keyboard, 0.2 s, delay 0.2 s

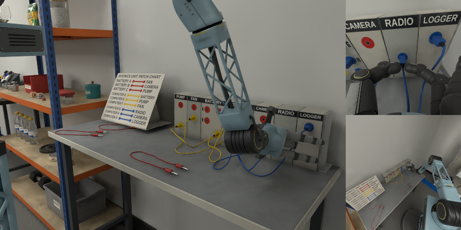R 372 309 903, 65 24 72, 72 12 -69, 6, tips 0 -17 158, 30 125 157, 0 12 160, -30 125 157. Base. Camera 412, 0 24 97, 100 1 0

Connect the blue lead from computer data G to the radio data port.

> x6 thumb 0 4 -1 middle 0 1 -1
